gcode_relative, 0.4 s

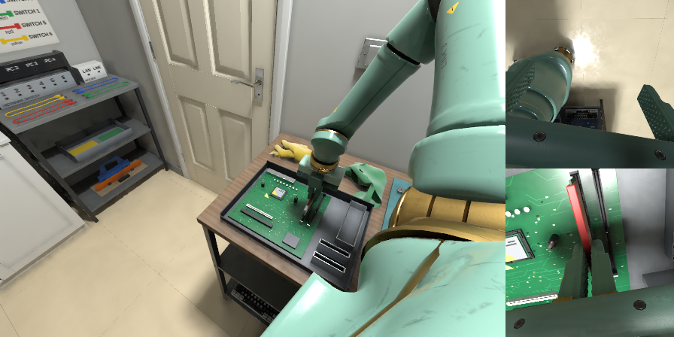R 298 -464 79, 0 0 -100, -97 -24 0, 6. L 221 520 218, 1 0 -100, 100 0 1, 110. Base. Head -43 43. Camera 124 -57 567, 53 -50 -68, -68 -73 0

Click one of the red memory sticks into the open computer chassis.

T1 G91 G1 X0.5 Y-0.8 Z-12.9 A0.0 B0.0 C0.0 S0.0
